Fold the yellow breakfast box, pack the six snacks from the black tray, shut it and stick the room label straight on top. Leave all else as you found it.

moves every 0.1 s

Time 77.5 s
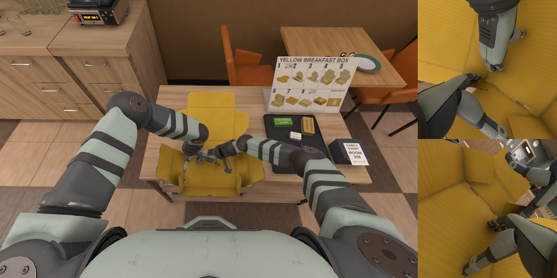C560 R500697330497600501401497517081t513488603i518589604m503592604r490590602e572610294 L475680323463583457496453412081t512531589i518390590m505385588r488389588e456572310 E500560

Rm501478502 L498509478503499501500m492514507
Rt497514503m501478502 L498511478503499501500m491515507
L498510481m491516508r505500500
Rm501478502 L498507488499499501500m491518508r506500499
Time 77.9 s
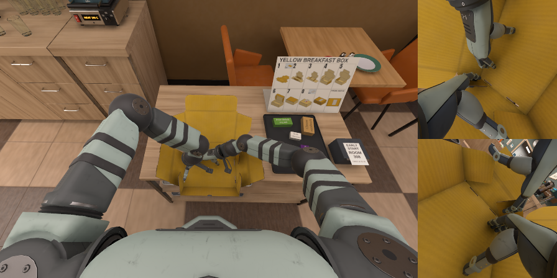C560 R500697330497600502401497517081t513489603i518589604m503591605r490590602e572611294 L475683317463586463496459409081t512531589i518390590m505384587r487390588e457574310 E500560

Lm491519509r506499499
Lm490521509r507499499
Rt498514503m501478503 Lm490522509r507498498
L497503495497499503500m490523510r508499498
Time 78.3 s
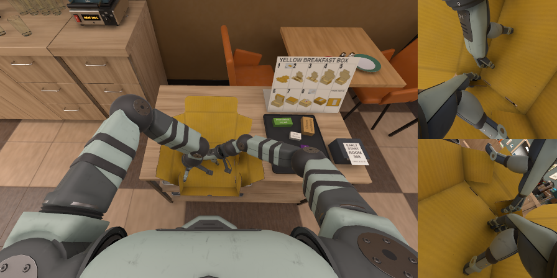C560 R500697331497600502401496517081t512490603i518589604m504589605r490590602e572610294 L476683316463586464496460408081t512531589i518390590m505384587r488390588e457575310 E500560

L497505493497501506500m490524510
L496506492497502509500m490525510r508498498
Rm500480502 L496506492497502510500m489527510r509498498
L496507490497501509500m489528511r509497497
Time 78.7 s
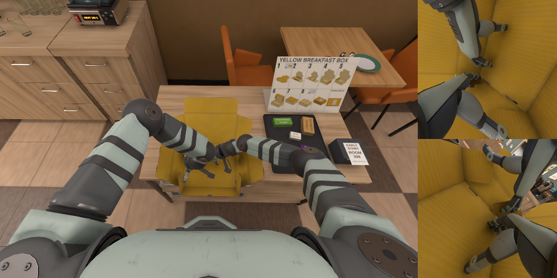C560 R500697331496600502401496517081t512491604i518589604m504589606r490590602e572610294 L475684315454582468495461408081t512531589i518390590m507383587r488391589e463577308 E500560

Rm500480501 L496509488497500506500m488530511e508514496
L496511486497499503500m488532512r510497496
L495512485m488534512
Rm500481501 L495511486m488536513r511496495
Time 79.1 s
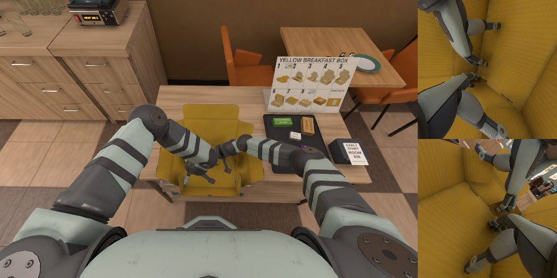C560 R500697331496600502401496516081t512491604i518589604m504589606r490590602e572611295 L475686312452583471495464407081t512531589i518390590m507380584r488391589e465580308 E500560

Rt499512503 L496509490m488539513
Lr511495494
Rt500511502 Lm488540514
Rm500482501 Lm487540514r512494494
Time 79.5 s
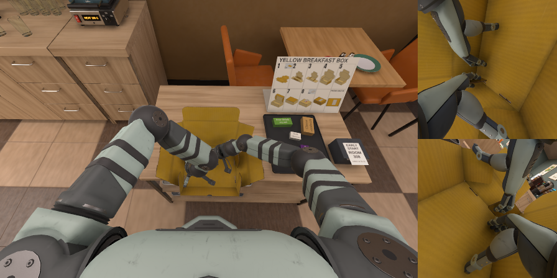C560 R500697331497600502401496516081t512491604i518589604m503589606r490590602e571611295 L475687312452583472494465407081t512531589i518390590m506380584r488391589e465581307 E500560

L495507491r512494493
Rt501510502 L495510489r512494493
Rm500483501 L494511489m487540514
Rm500484501 L494509491m487540514r512494492
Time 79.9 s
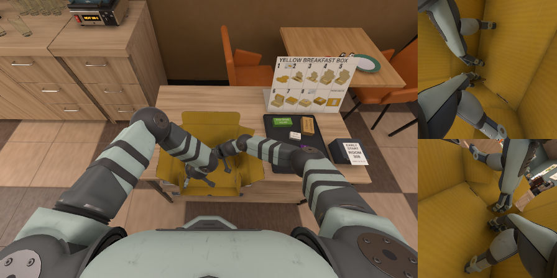C560 R500697331497600502401497516081t512491604i518589604m503587605r490590602e571610295 L475688311452583473494466406081t512531589i518389589m505378583r488390589e466582307 E500560

Lm486540514r513494492
Rt502509502m500485502
Rm500486502
Lr513495492
Rt502508502m501487502 Li499502501
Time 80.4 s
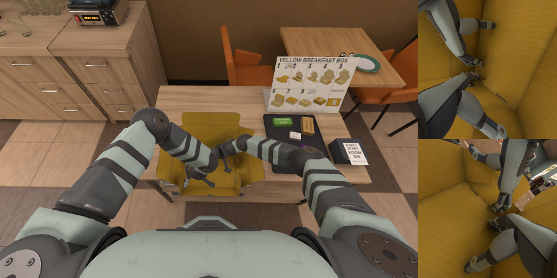C560 R500697331497600502401497516081t512492604i518589604m503587605r490590602e571610295 L475688311452584473494466406081t512531589i518389589m505377582r489390588e466582307 E500560

Rt502506501 Lm485541515
Rt502505501m500488502 Lr513494492
Li499503502
Rt502503500m500489502
Lm484541515r513494492
Rt502503500m500490502
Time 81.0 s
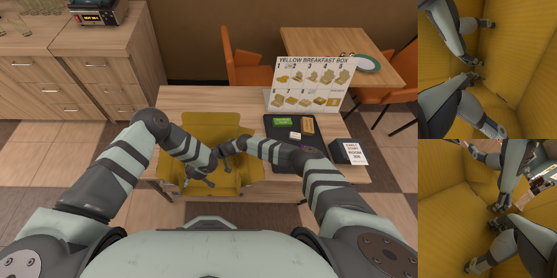C560 R500697331497600502401497516081t512491603i518589604m504588605r490590602e571610295 L475688311452584473494466406081t512531589i518389589m505377582r489389588e465582307 E500560

hold
Li499504503
Rm500491503
Rt503503501 Li498504503
hold
Rm499492502
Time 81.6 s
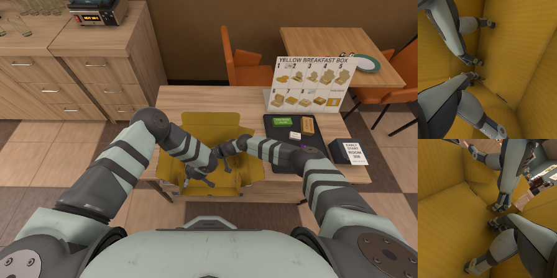C560 R500697331497600502401496516081t512491603i518589604m504588606r490590602e571610295 L475688311453584472494466406081t512531589i518389589m505377582r489389588e465582307 E500560

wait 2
Rm499493502 Li498505503
Rm499494502
hold
Rt503502500
Rm499495501
hold
Rt503503501m499495501 Li498505504
hold
R505511496t504503501m499496502
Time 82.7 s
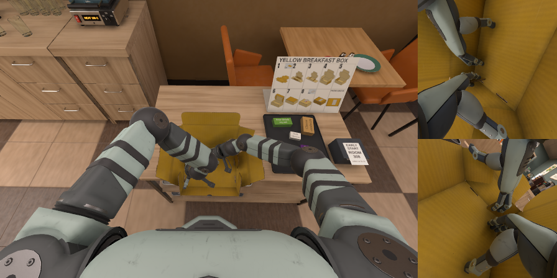C560 R500697331497600502401497516081t512491603i518589604m504588605r490590602e571610295 L475688311453584472494466406081t512531589i518389590m505377582r489389588e465582307 E500560

R505507496 Lr514495492
R505505496
R505500496
R510484493
